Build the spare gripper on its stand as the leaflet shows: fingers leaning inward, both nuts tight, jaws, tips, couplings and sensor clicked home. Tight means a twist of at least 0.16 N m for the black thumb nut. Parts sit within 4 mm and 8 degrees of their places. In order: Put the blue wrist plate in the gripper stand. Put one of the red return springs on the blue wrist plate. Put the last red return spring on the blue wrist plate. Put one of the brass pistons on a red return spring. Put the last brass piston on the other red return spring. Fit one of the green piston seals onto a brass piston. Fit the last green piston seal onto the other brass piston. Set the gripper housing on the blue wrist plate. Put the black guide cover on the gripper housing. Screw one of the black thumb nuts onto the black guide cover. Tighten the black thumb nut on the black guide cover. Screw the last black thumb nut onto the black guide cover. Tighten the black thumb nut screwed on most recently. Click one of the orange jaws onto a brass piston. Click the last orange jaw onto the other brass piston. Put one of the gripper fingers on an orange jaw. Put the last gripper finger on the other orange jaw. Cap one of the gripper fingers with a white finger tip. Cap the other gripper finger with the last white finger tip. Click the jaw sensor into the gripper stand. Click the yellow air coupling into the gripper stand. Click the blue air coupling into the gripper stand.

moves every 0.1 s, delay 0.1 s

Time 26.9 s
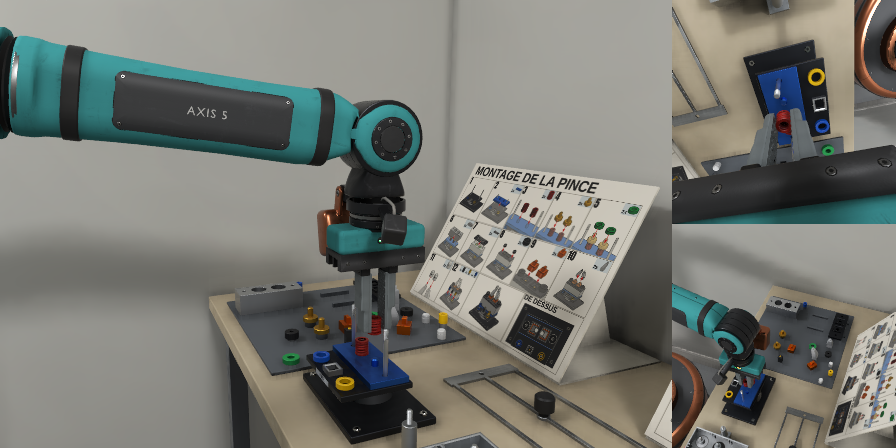C511 R513566408500600500407500462016

R499506500
R499502500
R499501500
hold
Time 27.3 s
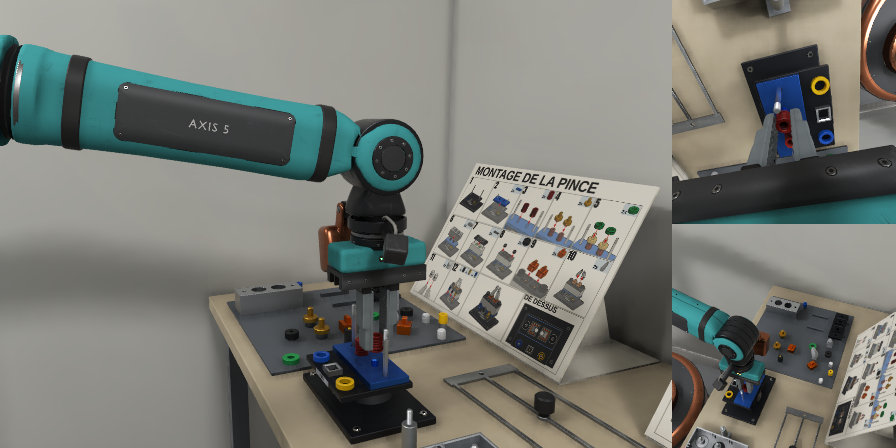C511 R513570407500600500407500462016

hold
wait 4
R498499501
hold
hold
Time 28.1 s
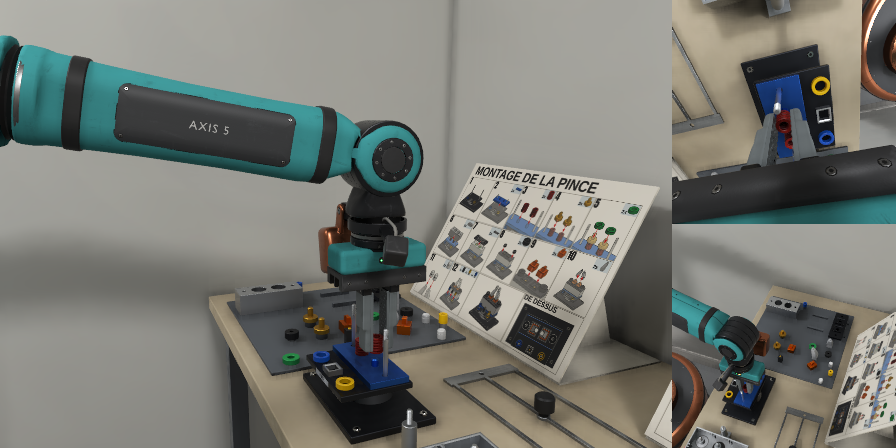C511 R513570407500600500407500462016

hold
hold
R499503500
R499508500
R499512500
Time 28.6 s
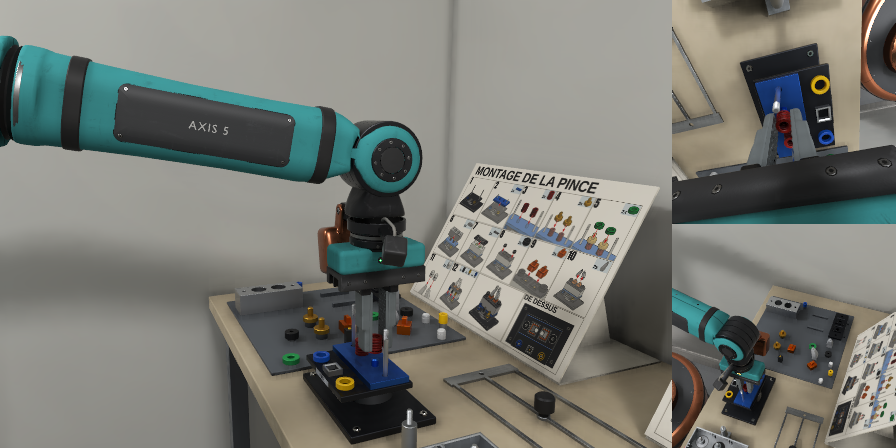C511 R513571407500600500407500462016

R499512500
R499508500
hold
hold
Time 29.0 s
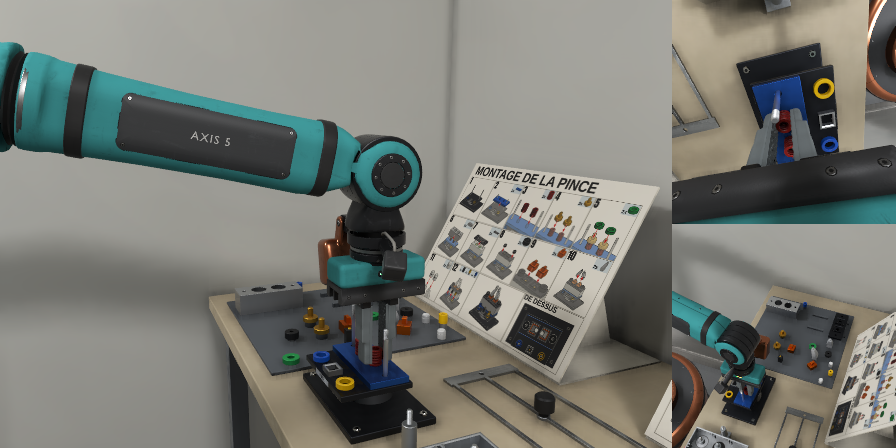C511 R513575407500600500407500462016

hold
R499499500500501499515
R499499500500501499510
hold
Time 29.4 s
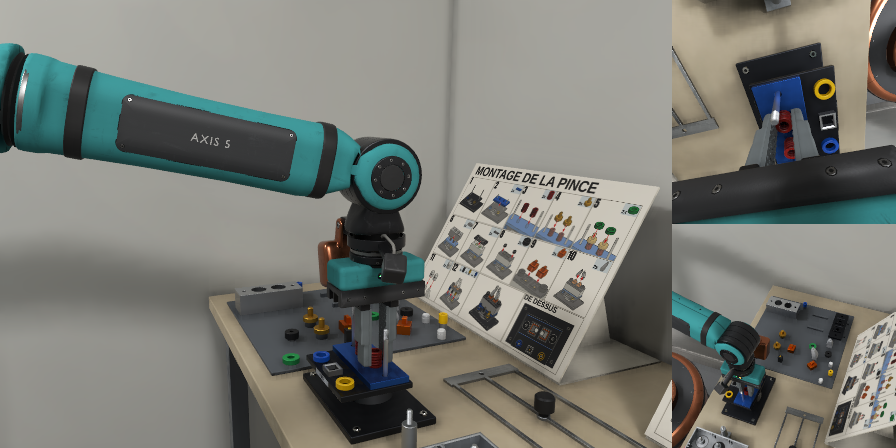C511 R513575407500600500407500462018

hold
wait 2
R499486500
R498472501
R495457510
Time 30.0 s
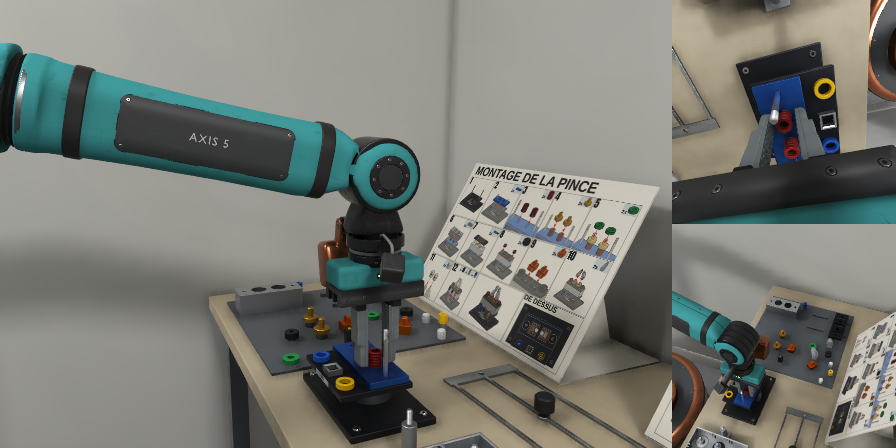C511 R513575407501600500407500463026

R491451522500500500497
R486460539
R481477553
R478496562
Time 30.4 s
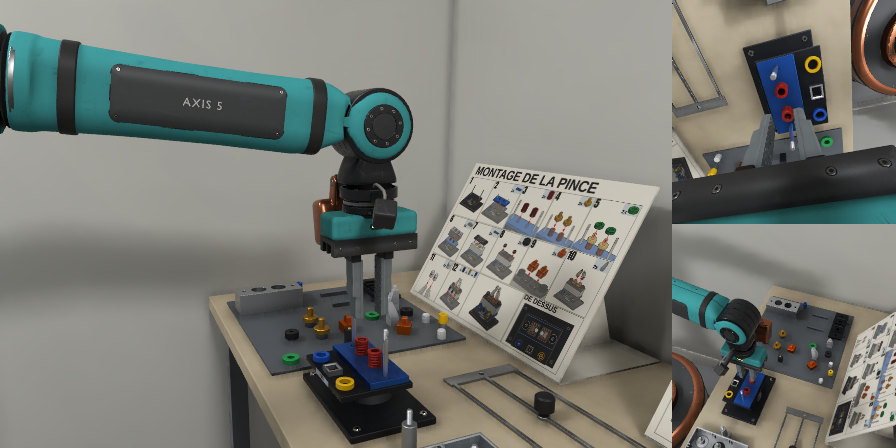C511 R511560414501600500407501463023

R476508565
R476516564
R476520563
R477524562
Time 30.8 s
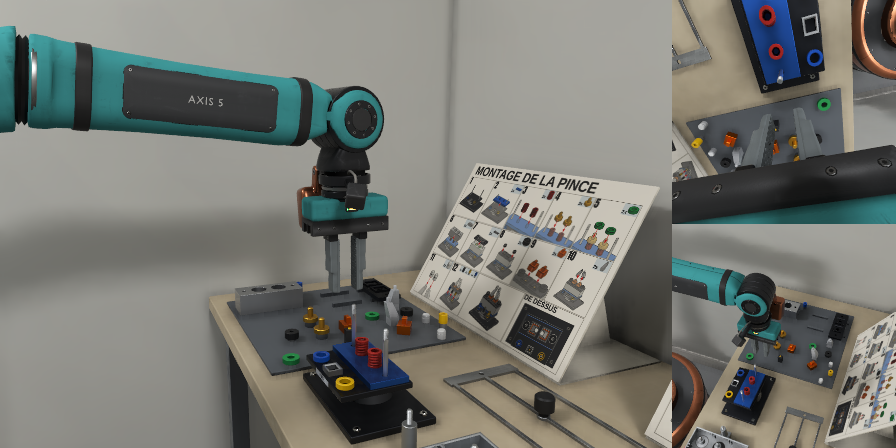C511 R503561435501600499407500463023

R478527558
R483527546
R488525530
R494518515
